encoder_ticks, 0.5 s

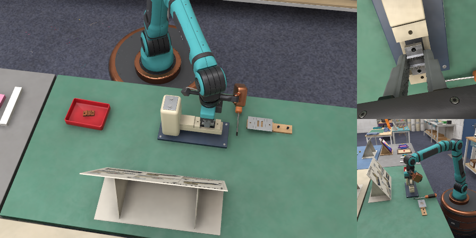R joints -26 14 84 0 82 -63, 725 324 90, 0 0 -100, -100 2 0, 22. Camera 1518 351 1295, -54 -9 -83, -14 99 -2
1752,2204,3004,2046,2979,1332,22

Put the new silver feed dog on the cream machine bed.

1752,2204,3010,2046,2974,1332,16
